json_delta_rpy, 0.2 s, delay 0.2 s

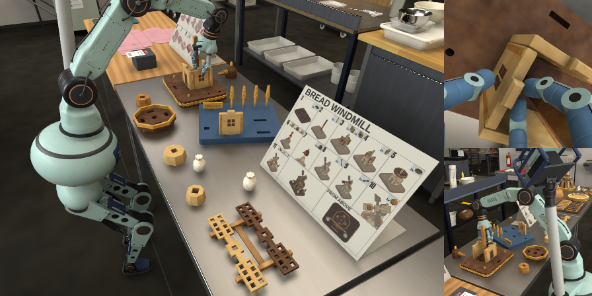R 457 179 121, -30 7 -95, -17 98 13, 24, tips 0 -34 146, 11 7 147, -11 6 147. Base. Camera 229 -1127 690, 19 77 -61, 97 -24 0

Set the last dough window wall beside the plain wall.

{"arm": {"position": {"x": 0.9, "y": -10.3, "z": 21.9}, "rotation": {"roll": 0.5, "pitch": -0.1, "yaw": -1.2}}}
